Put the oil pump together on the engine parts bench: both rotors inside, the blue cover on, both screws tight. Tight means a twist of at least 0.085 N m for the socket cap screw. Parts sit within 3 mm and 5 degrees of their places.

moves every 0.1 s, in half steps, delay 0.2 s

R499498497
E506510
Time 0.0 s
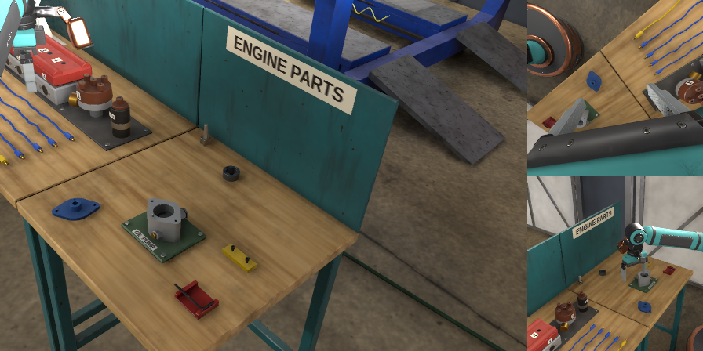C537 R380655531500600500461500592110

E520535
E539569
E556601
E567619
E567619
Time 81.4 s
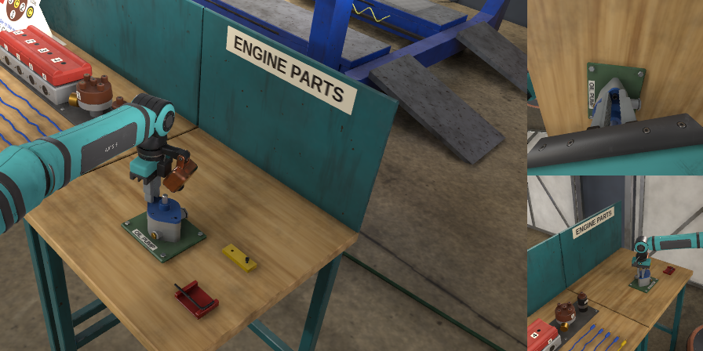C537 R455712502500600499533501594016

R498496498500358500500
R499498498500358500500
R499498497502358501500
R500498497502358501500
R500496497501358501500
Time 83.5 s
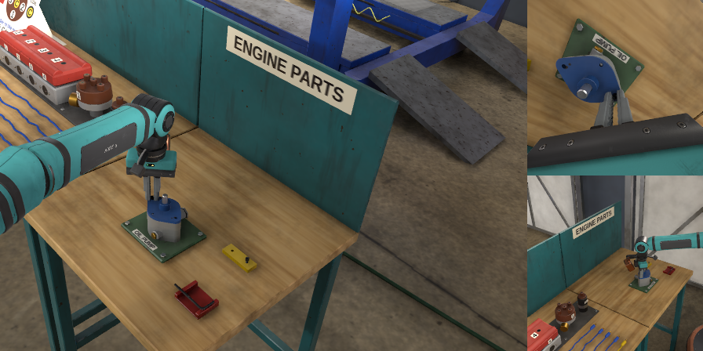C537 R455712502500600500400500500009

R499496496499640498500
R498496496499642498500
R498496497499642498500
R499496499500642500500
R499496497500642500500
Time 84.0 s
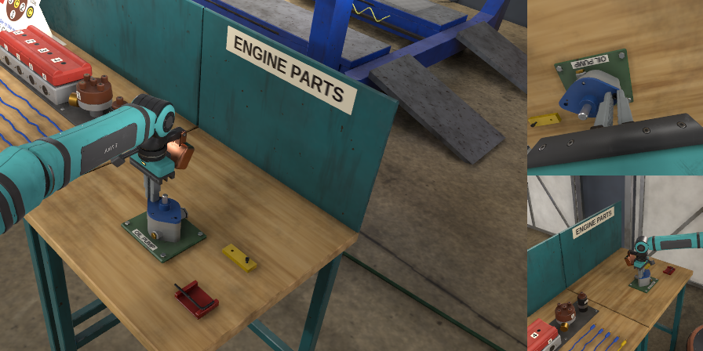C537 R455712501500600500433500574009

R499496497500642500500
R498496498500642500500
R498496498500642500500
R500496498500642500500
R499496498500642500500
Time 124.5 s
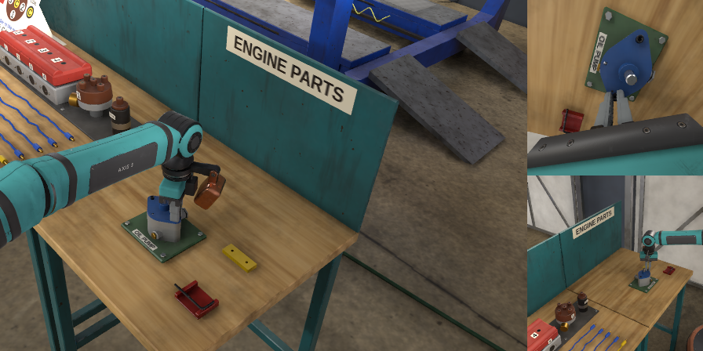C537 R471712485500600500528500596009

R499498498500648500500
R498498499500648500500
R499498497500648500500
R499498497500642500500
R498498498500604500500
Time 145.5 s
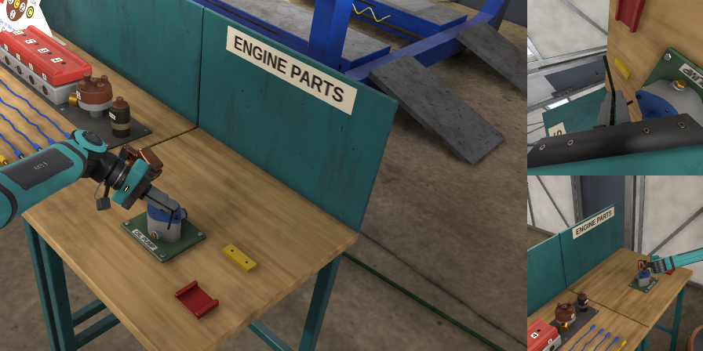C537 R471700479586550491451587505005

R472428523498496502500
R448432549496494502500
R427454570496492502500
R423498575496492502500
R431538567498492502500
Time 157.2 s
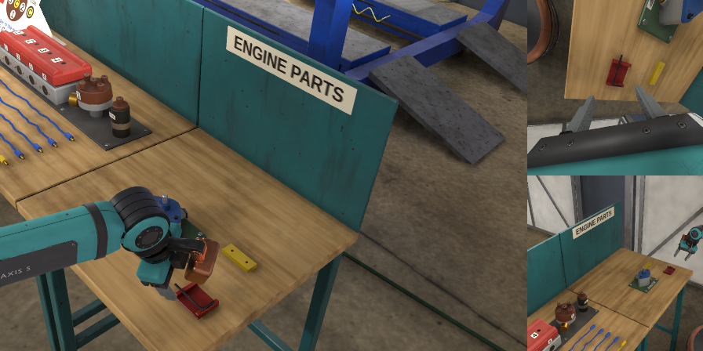C537 R479699428526592529515467593070

R479446483480472497500
R484466488488482498500
hold
hold
hold
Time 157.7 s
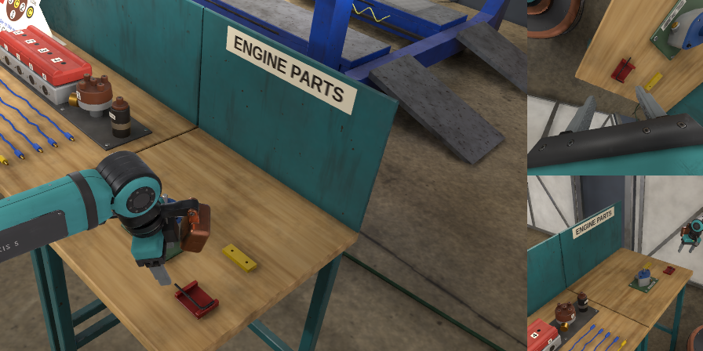C537 R475686424524595520492481598070

hold
hold
hold
hold
hold
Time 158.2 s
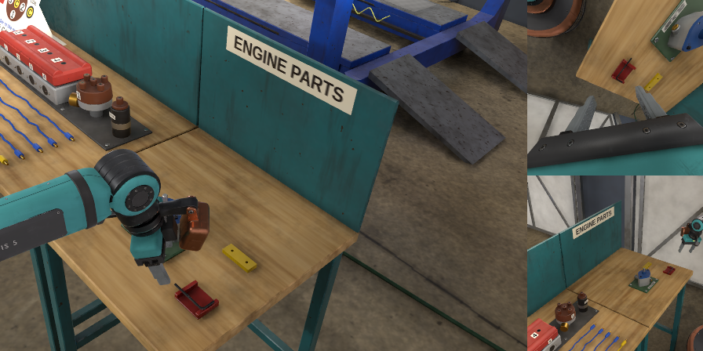C537 R474686424524595520491482598070

hold
hold
hold
hold
hold
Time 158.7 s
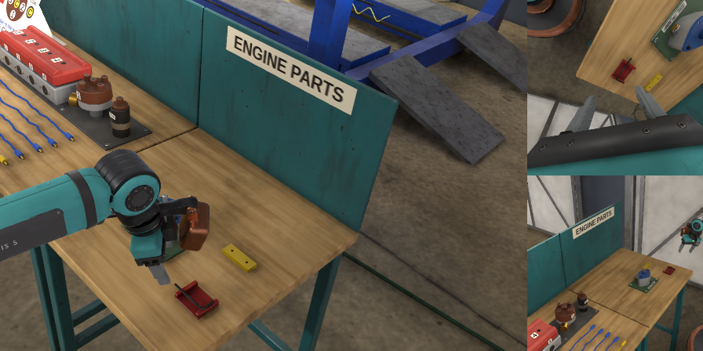C537 R474686424524595520491482598070

done
